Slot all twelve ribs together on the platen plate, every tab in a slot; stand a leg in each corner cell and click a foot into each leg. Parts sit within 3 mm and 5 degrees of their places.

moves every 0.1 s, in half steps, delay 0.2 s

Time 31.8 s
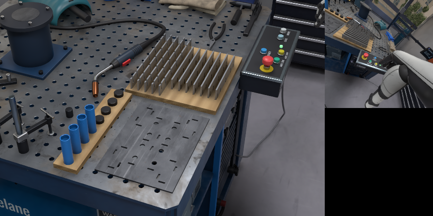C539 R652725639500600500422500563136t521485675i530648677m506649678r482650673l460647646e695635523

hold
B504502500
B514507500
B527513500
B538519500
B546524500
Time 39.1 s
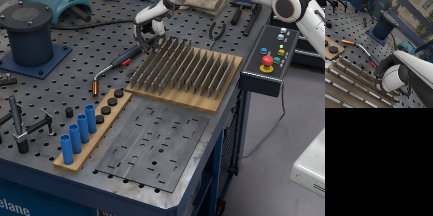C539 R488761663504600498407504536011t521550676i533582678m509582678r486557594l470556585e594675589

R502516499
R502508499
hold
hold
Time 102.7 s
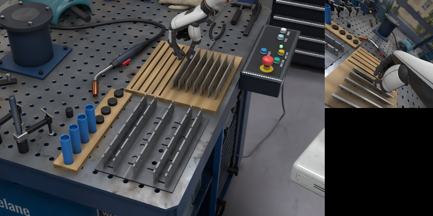C539 R521754649503600498407504536010t521551677i534582678m509582678r486557594l469555584e616649574

R504512516
R502512506
R500508500
hold
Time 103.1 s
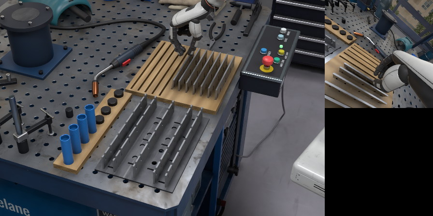C539 R521757655503600498407504537010t521551677i534582678m509582678r486557594l469555584e615651578

R501500497
hold
hold
hold
hold
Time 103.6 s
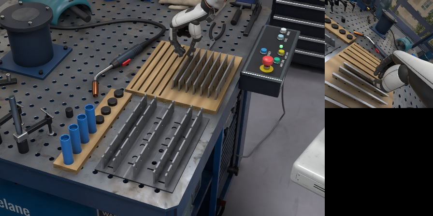C539 R521758655503600499407503537010t521551677i534582678m509582678r486557594l469555584e615651578

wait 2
R504514499
R504530499
R502538499
R498532501
R498524501
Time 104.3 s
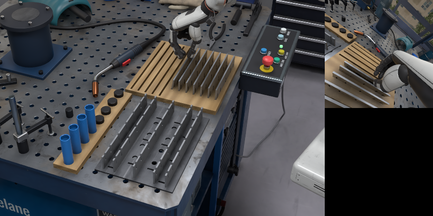C539 R521762655503600499407504537010t521551677i534582678m509582678r486557594l469555584e613653579

R500514500
R502504499
R502500499
Rt500499500
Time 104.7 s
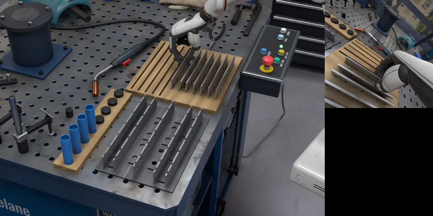C539 R521767655503600499407504537009t521551676i534582678m509582678r486557594l469555584e612654580

Rt500502500i500498500m500496499
Rt500504500i500496500m500494499
Ri500495500m500495500
Rt500504500i500495500m500496500
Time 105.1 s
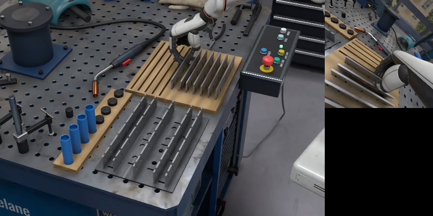C539 R521767655503600499407503537007t521552676i534581678m509580678r486557594l469555584e612654581

Rt500499500i500495500m500501500
Rt501506498i499498499m500497498
Rt502518494i498494497m499492496r500501497l501501497
Rt503530489i497489495m499487494r500500496l501501496
